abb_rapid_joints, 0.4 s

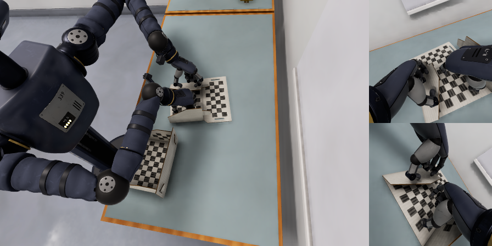R joints 78 -7 -91 90 -130 66 -128, 425 234 16, 0 0 -100, 64 77 0, 48, tips 13 4 124, 15 89 124, 6 43 74, -10 41 66, -21 39 60. L joints 68 94 -80 137 55 -53 82, 413 311 43, 4 -34 -94, -94 -33 8, 30, tips 16 -17 107, 15 -80 109, 6 -44 74, -10 -40 66, -21 -39 60. Torso joints 628. Camera 685 -177 764, -28 39 -88, 93 34 -14
T_ROB_R: MoveAbsJ [77.8,-7.0,-90.5,89.6,-130.3,66.4,-127.5], vmax, fine, tool0;
T_ROB_R: g_MoveTo 47.7;
T_ROB_R: Set_thumb [13.4,3.5,123.8];
T_ROB_R: Set_index [14.8,89.3,123.9];
T_ROB_R: Set_middle [5.9,43.1,74.5];
T_ROB_R: Set_ring [-9.9,40.7,66.3];
T_ROB_R: Set_little [-20.9,39.3,59.6];
T_ROB_L: MoveAbsJ [67.9,93.7,-80.4,137.0,54.8,-52.6,82.1], vmax, fine, tool0;
T_ROB_L: g_MoveTo 30.1;
T_ROB_L: Set_thumb [15.9,-16.8,106.6];
T_ROB_L: Set_index [15.4,-80.0,109.3];
T_ROB_L: Set_middle [6.0,-43.8,74.4];
T_ROB_L: Set_ring [-10.0,-40.4,66.2];
T_ROB_L: Set_little [-21.4,-39.2,59.6];
Set_torso [628.2];

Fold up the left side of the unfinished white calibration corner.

T_ROB_R: MoveAbsJ [76.7,-6.9,-91.9,89.1,-131.3,65.6,-127.5], vmax, fine, tool0;
T_ROB_R: g_MoveTo 32.6;
T_ROB_R: Set_thumb [13.4,5.7,123.4];
T_ROB_R: Set_index [15.8,85.3,125.0];
T_ROB_R: Set_middle [5.9,43.0,74.5];
T_ROB_R: Set_ring [-10.0,40.9,66.2];
T_ROB_R: Set_little [-20.6,39.3,59.7];
T_ROB_L: MoveAbsJ [68.9,104.0,-77.0,135.2,69.4,-45.3,62.7], vmax, fine, tool0;
T_ROB_L: g_MoveTo 29.3;
T_ROB_L: Set_thumb [16.4,-16.5,106.0];
T_ROB_L: Set_index [15.5,-77.3,107.3];
T_ROB_L: Set_middle [6.0,-43.9,74.4];
T_ROB_L: Set_ring [-10.0,-40.5,66.3];
T_ROB_L: Set_little [-20.4,-39.2,59.6];
Set_torso [627.4];
